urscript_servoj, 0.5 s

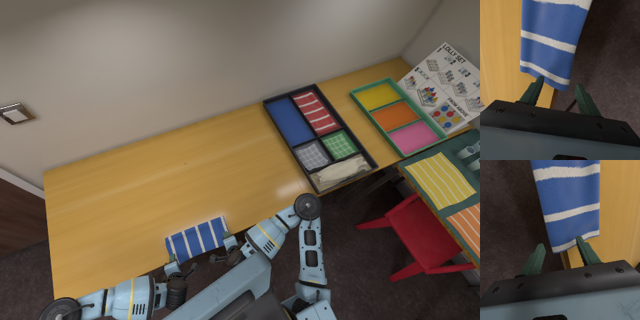R joints 132 33 -109 141 -128 88 23, 422 -118 832, 55 -1 -83, 83 -1 55, 60. L joints 140 30 -116 141 -126 82 28, 424 114 834, 56 0 -83, -83 0 -56, 61. Torso joints 316. Base. Camera 251 -48 1943, 41 -22 -89, -41 -91 4
servoj([2.3001, 0.5725, -1.8943, 2.4682, -2.2289, 1.5371, 0.4060]) # right
rq_move(115) # right
servoj([2.4395, 0.5191, -2.0169, 2.4640, -2.2016, 1.4242, 0.4818]) # left
rq_move(114) # left
set_torso([0.316])
set_base([0.000, 0.000, 0.0000])

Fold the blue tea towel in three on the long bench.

servoj([2.2956, 0.5814, -1.8947, 2.4220, -2.2329, 1.5069, 0.3618]) # right
servoj([2.4295, 0.5170, -2.0164, 2.4105, -2.2030, 1.3978, 0.4409]) # left
rq_move(117) # left
